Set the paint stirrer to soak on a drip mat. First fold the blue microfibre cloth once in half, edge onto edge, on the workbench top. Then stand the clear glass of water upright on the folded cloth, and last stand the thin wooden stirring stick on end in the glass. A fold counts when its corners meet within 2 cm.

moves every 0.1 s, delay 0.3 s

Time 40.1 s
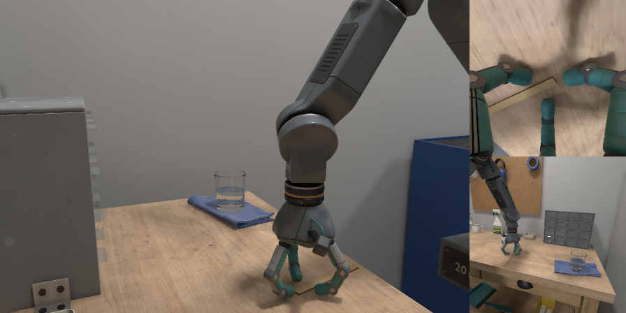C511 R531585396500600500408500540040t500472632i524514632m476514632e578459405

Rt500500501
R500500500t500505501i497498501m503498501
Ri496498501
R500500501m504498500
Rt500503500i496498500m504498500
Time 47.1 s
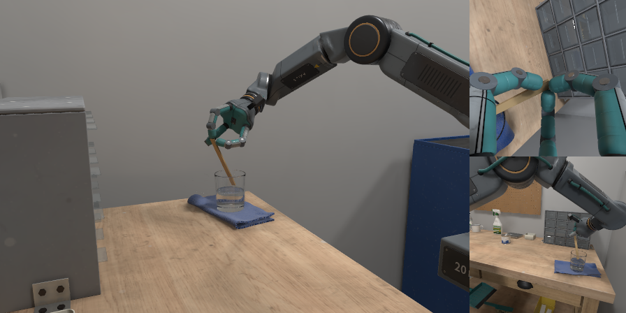C511 R492539482443543430419455538010t500484632i508506632m488507633e580484476

R503511502
R503509501
hold
R501502500
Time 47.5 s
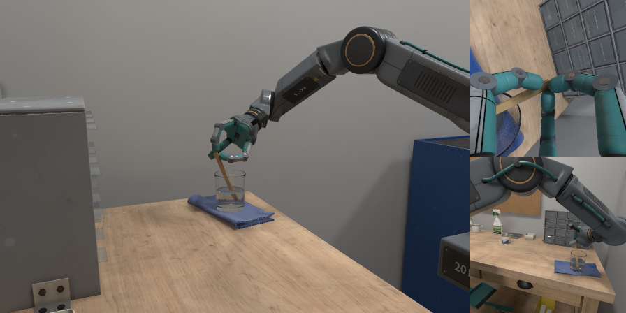C511 R493546484442541429420454539010t500484632i508506632m488507633e580487478

hold
hold
Ri501500500m504494496
Rt500503498m503496497
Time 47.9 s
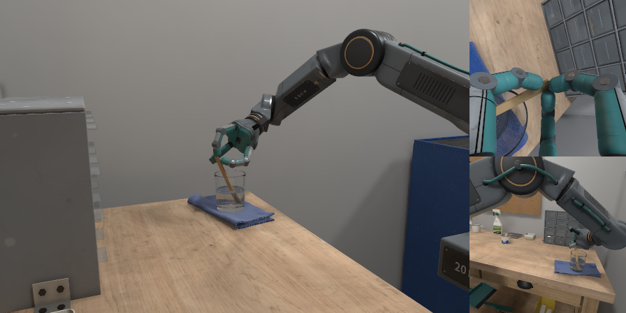C511 R494548484442541429420454539010t500485632i508506632m488507633e580488479

Rt500501499i501500500m501499499
Rt500499500i501501500m499501500
Rt500496500i502502500m497502500
Rt500494500i504503500m495503500
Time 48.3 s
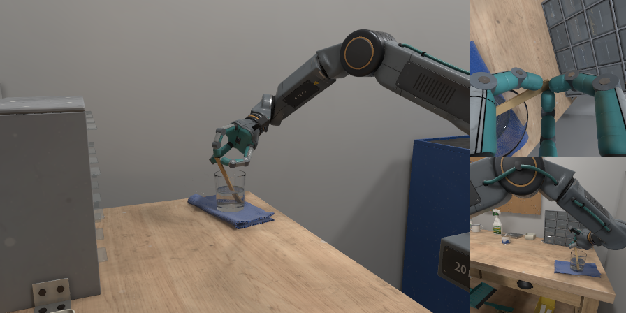C511 R494548484442541429420454539010t500485632i509506632m489507633e580488479

Rt500493500i510506500m492504500
Rm493503500
Ri507503500
hold
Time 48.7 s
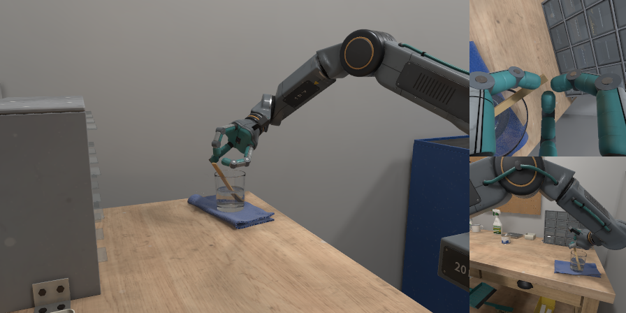C511 R494548484442541429420454539019t500480632i512508632m485509632e580488479

hold
Rt500495500i505503500m496503500
R502495502t500490504i513507508m487507507
R505489505t500487508i512507508m488507508
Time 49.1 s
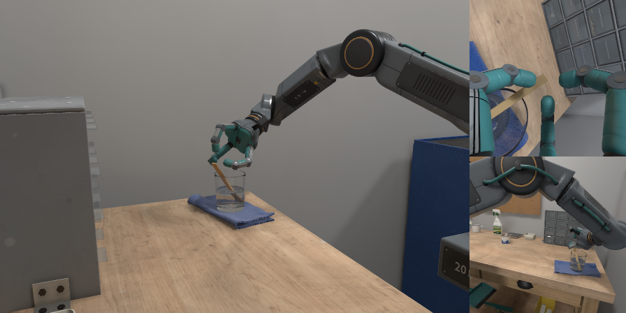C511 R494548484442541429420454539031t500476632i520512632m479512633e580488479

R509479510
R513471514t500495504
R515465517t500496502
R515462517t500499500
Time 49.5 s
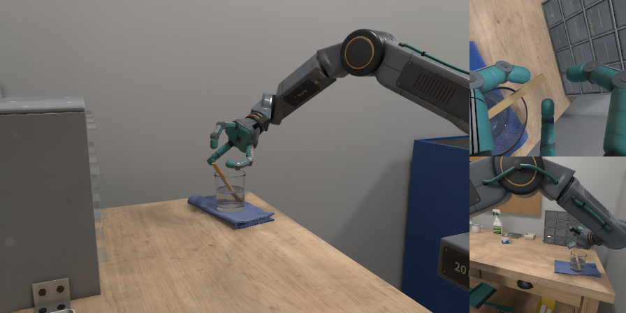C511 R494546485442541429420454539056t500465638i532518639m468518639e581487479

R514465515
R512470513t500501499
R509478510
R506484506
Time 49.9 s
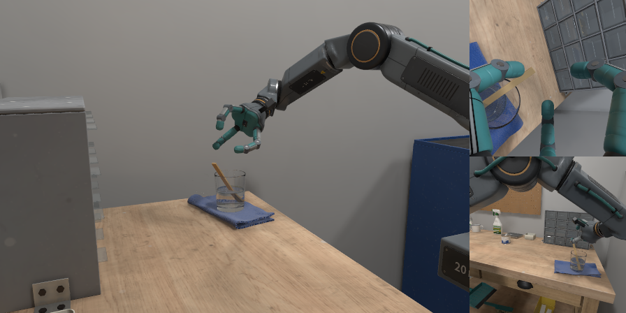C511 R499535491442541429420454539061t500461641i533519640m467519640e586483480

hold
hold
hold
hold
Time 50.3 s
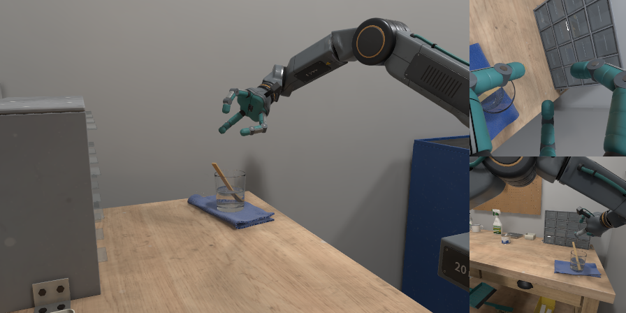C511 R502528495442541429420454539060t500462640i533519640m467519640e588481481

hold
hold
hold
hold
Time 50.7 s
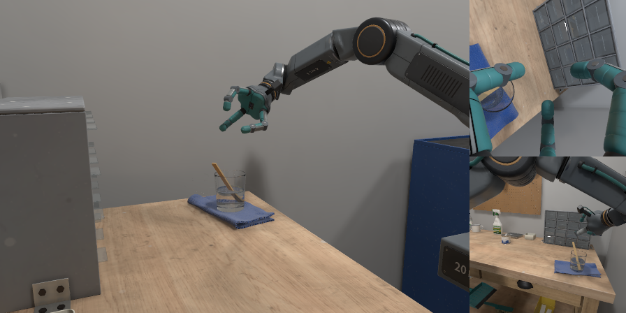C511 R502527495442541429420454539060t500462640i533519640m467519640e588481481

hold
hold
hold
hold
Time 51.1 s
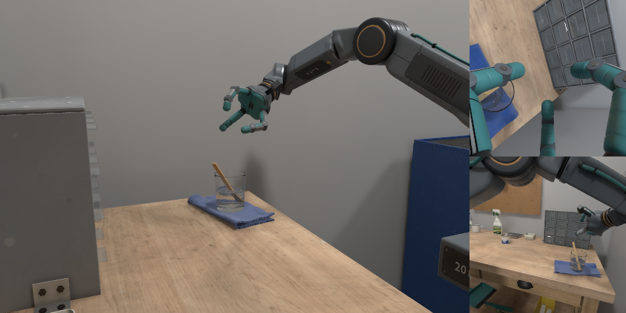C511 R502527495442541429420454539060t500462640i533519640m467519640e588482481

hold
hold
hold
hold
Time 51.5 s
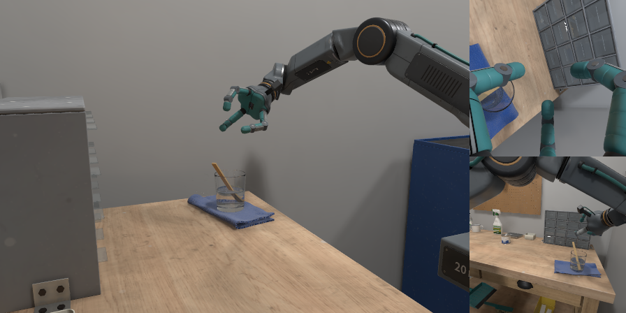C511 R502527495442541429420454539060t500462640i533519640m467519640e588482481

hold
hold
hold
hold
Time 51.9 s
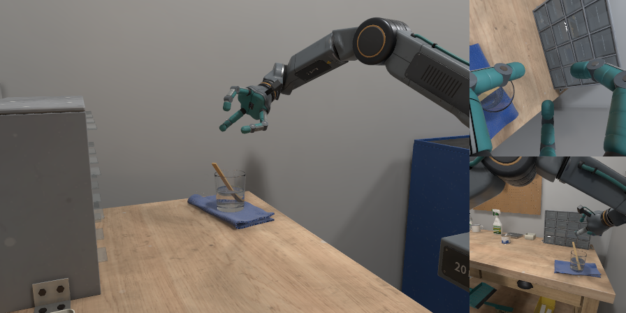C511 R502527495442541429420454539060t500462640i533519640m467519640e588482481

done
